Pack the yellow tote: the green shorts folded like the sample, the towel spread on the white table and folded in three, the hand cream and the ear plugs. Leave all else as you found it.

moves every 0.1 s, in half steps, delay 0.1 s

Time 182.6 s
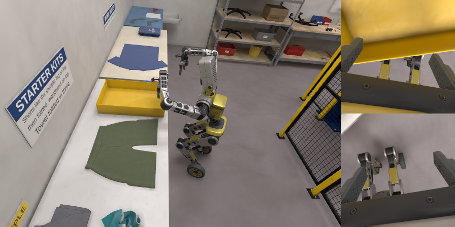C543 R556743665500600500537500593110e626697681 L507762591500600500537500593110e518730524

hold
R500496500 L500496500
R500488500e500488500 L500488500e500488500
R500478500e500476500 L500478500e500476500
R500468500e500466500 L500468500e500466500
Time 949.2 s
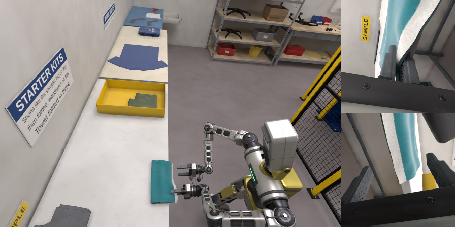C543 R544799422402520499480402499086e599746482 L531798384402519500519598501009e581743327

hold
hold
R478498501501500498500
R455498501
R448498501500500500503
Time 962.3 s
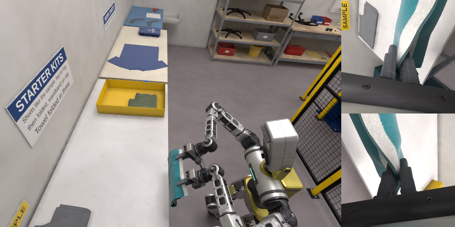C543 R535730401427568499432427498008e590692472 L536730362427568499568573503008e587695292

R525486471501500494500e494476475 L526488469499500495500
R516494482 L516492482
R504498493
R500500500498500499500
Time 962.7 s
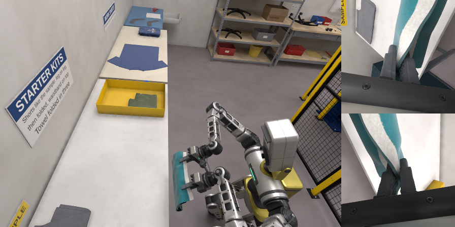C543 R539728397428570499430428498008e589688468 L540728358428569498569572502008e589694288

hold
hold
hold
hold
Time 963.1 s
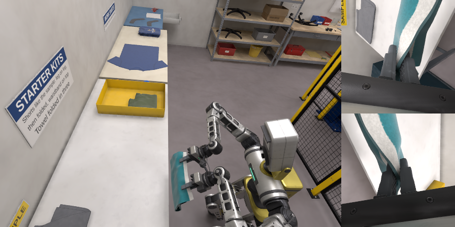C543 R539728397428570499430428498008e590689469 L540728358428569498569572502008e589694288

hold
hold
hold
hold
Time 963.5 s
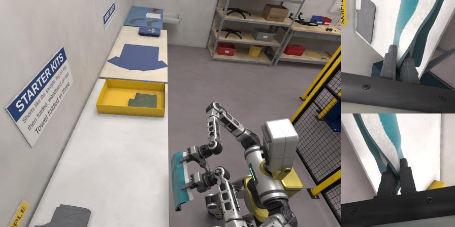C543 R539728397428570499430428498008e590689469 L540728358428569498569572502008e589694288

hold
hold
hold
hold
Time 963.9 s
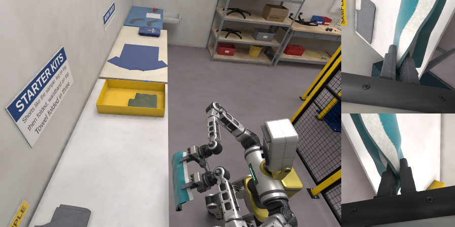C543 R539728397428570499430428498008e590689469 L540728358428569498569572502008e589694288

hold
hold
hold
hold
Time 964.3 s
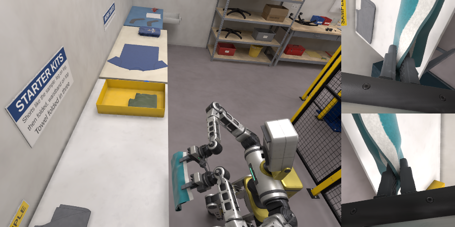C543 R539728397428570499430428498008e590689469 L540728358428569498569572502008e589694288

hold
hold
hold
hold
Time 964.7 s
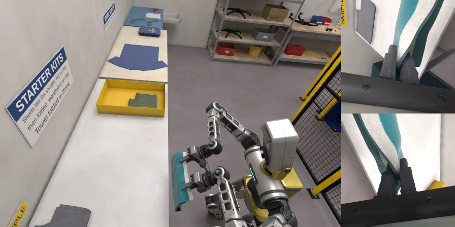C543 R539728397428570499430428498008e590689469 L540728358428569498569572502008e589694288

B500500499
B501500495
B502500488
B503500481
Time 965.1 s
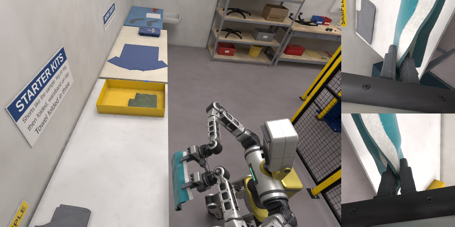C543 R539728399428570500430428499008e591689470 L539728360428569499569572501008e587694289

B503500474
R499500502 B504500467
R501500503 L499500502 B506500460
B507500453
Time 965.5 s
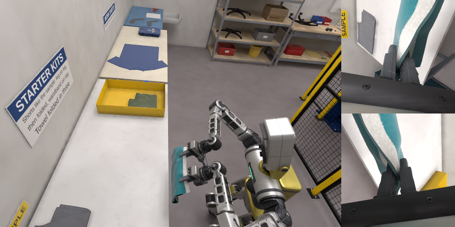C543 R540728410429570507431428506008e598689476 L536728372428569506569572495008e577694297

B507499447
L502500501 B508499442
B509499438
R499500502 B510500433
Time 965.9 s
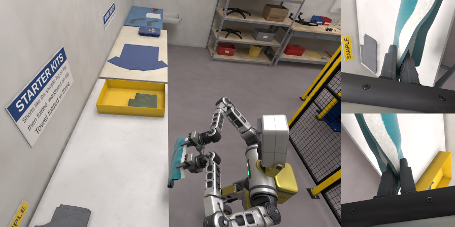C543 R544728431431570519432428517008e612689486 L533728394431570518568572483008e561694313

B510500428
R502500501 B510499424
B511499421
L501500503 B511499419
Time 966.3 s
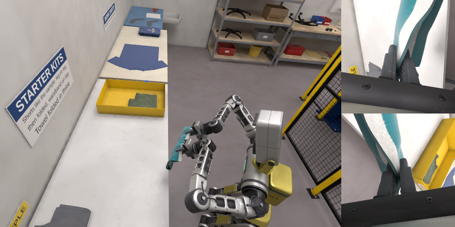C543 R554728457437570534438428532008e633689495 L536728423436570533562572469008e545694337

L500500500500502500500 B512499417
B512499416
L502500501 B512499415
B511499415
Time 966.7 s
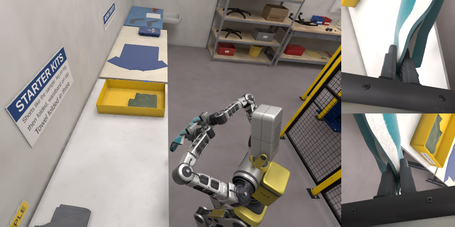C543 R572728482447570548448428546008e658689499 L546728454447570548552572454008e533695368

B512499415
B512499416
B512499418
B511499420
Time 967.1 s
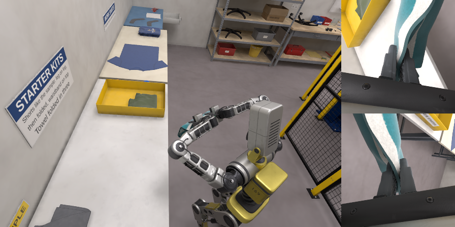C543 R595729502461570560461428558008e684689497 L563729481461570560539572442008e530695402

B510500423
B510500426
B510499431
B509499435
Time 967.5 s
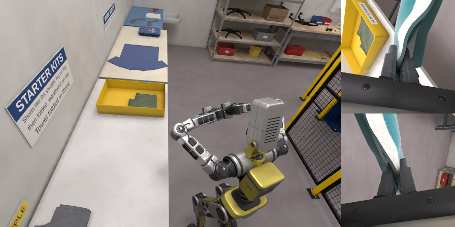C543 R620728514475570567475428565008e705689490 L584728500475570567526572435008e534695431

B508499440
L499498497 B507500445
B507500451
L498500499 B506500458
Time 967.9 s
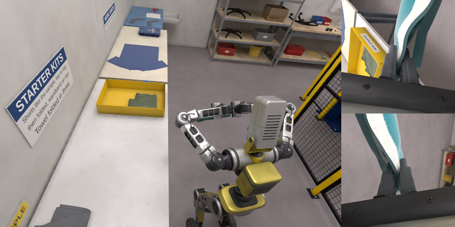C543 R640728519487570570486428568008e720689481 L602728512486570570514572432008e541695451

B505500464
R498500499 L498500499 B504500471
B503500477
B502500484
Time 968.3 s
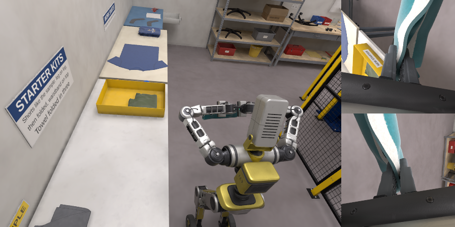C543 R651729520493570571492428569008e727689476 L612728517493570571508572431008e546695462

R499500502 L498500499 B501500492
B502500498
B506500500
B512500500
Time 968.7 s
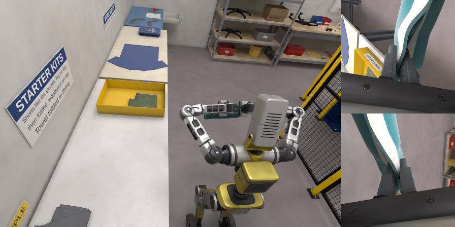C543 R652728521494570571493428569008e727689476 L614728518494570572507572431008e546695464

L501500503499500502500 B518500500
B525500500
B531500500
B536500500
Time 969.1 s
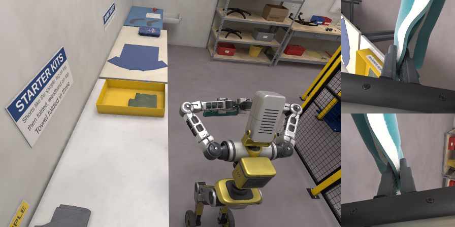C543 R651728531494570571493428569008e727689486 L613728528494570571507572431008e546694474

B541500500
B547500499
B552500499
B556500500
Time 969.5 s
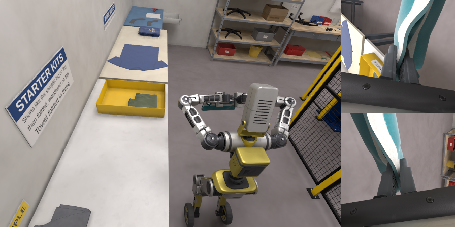C543 R650728551494570571493428570008e725689505 L611728548494570571507572431008e544694494

B559500500
B563500500
B566500500
B569500500
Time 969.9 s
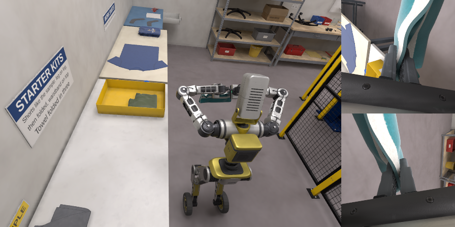C543 R648728578494570571493428570008e723689532 L609728574494570571507572430008e542694521

B571500499
B573500499
R500500500 B574500500
B575500500
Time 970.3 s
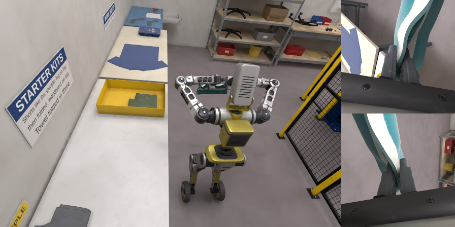C543 R645729609494570571493429570008e720689563 L607728606494570571507572430008e539694552

B575500500
B574500499
B573500499
B571500500
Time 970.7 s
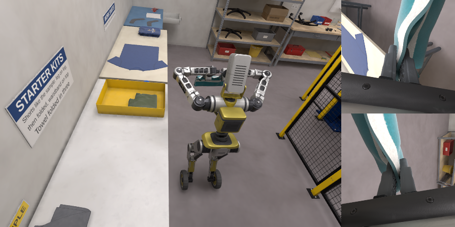C543 R643729641494570571494429570008e717689594 L604728637494570571507572430008e537695584

B569500500
B566500500
B563500500
B560500500
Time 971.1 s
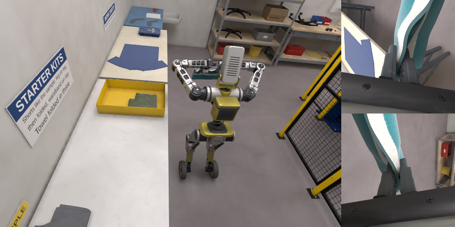C543 R640729669494570571494429570008e715689623 L602728666494570571507571430008e534695612

B556500499
B552500499
B547500500
B541500500
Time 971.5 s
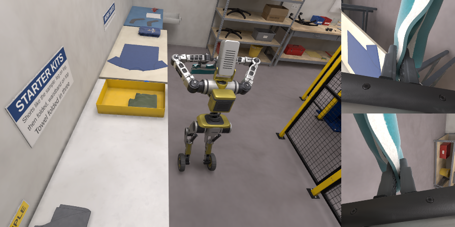C543 R638729692495570571494429570008e713689646 L600728689494570571507571430008e533694635

B536500500
B530500500
B524500500
B518500500
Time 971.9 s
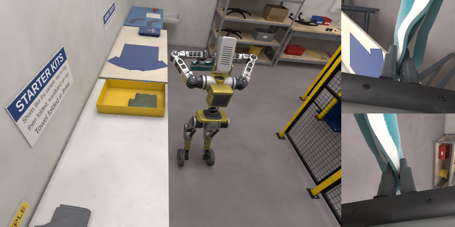C543 R637729705495570571494429570008e712689659 L599728702494570571507571430008e532695649

B512500500
B506500500
B502500502
B501500507
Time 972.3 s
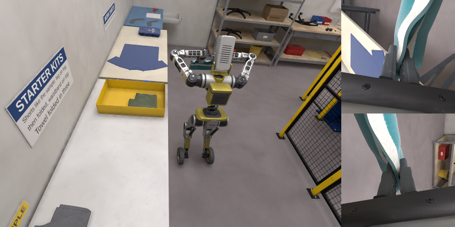C543 R637729709494570571494429570008e712689662 L598728705494570571507572430008e531695652

B502500515
B504500523
R497500501 L497502501500500500500 B505500530
B505500536
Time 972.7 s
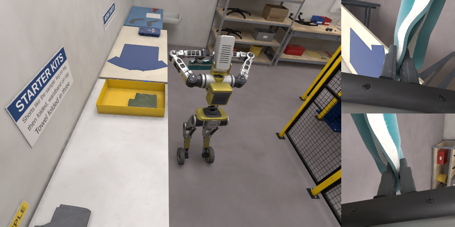C543 R629728710490570571489428569008e706689669 L591728705489570571511572431008e527695647

B506500542
B507500549
B508500555
B508500560
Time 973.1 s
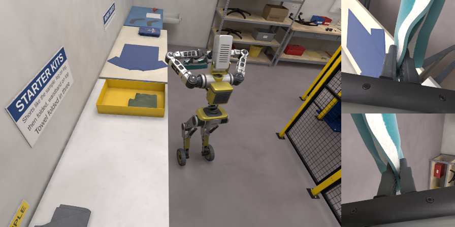C543 R610729712480570569480429567008e693689682 L573729701480570569520572433008e519695635

R498500499 L498498499 B509501565
R498500499500498500500 L498498499501498498500 B510501570
L498500499 B510501574
B511501577
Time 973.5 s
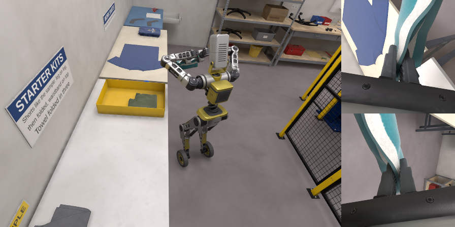C543 R583729710466570563466429561008e671689698 L550728692466570563534572439008e509695616

B511501580
L500500500500498500500 B511501582
B511501584
B512501585
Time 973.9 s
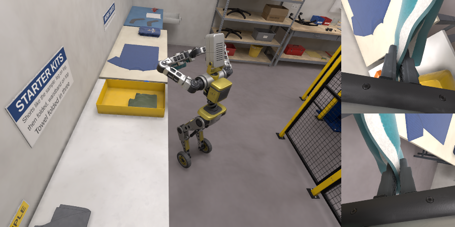C543 R553729701452570553453429551008e641689710 L525728675451570553548572449007e504695592

B512500586
L498500499 B512500585
B512501585
B512501583
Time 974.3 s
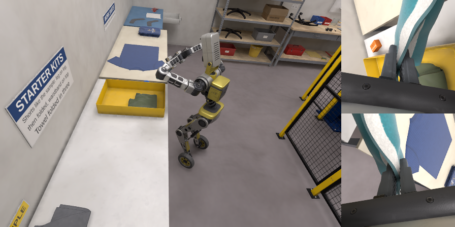C543 R525729684440570539441429538008e607689715 L504728651439570539559572463007e506695565

B511501581
R500498500502498501500 B511501578
B510501575
R500500500 B510501572
